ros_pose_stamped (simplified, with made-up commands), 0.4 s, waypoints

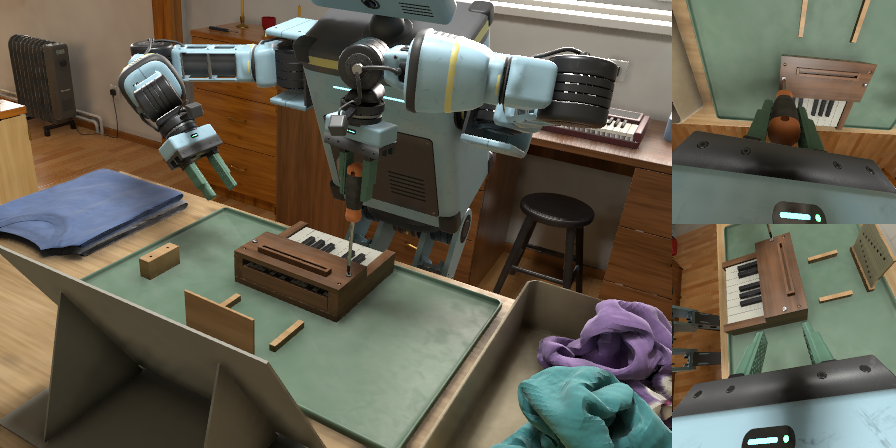R 429 -167 164, -1 70 -71, 100 0 -1, 50. L 425 129 240, 0 0 -100, -14 -99 0, 33. Base. Camera 1267 585 649, -77 -45 -44, -53 85 5
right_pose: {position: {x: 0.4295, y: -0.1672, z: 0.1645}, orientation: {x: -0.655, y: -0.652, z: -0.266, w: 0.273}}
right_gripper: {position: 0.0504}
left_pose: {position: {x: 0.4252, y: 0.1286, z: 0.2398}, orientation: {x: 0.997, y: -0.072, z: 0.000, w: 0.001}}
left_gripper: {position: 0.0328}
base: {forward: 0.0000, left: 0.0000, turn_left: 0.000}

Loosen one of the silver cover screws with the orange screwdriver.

right_pose: {position: {x: 0.4292, y: -0.1670, z: 0.1651}, orientation: {x: -0.655, y: -0.652, z: -0.266, w: 0.273}}
left_pose: {position: {x: 0.4260, y: 0.1048, z: 0.2632}, orientation: {x: 0.912, y: -0.410, z: -0.001, w: 0.001}}
left_gripper: {position: 0.0229}
base: {forward: -0.0004, left: -0.0001, turn_left: 0.000}
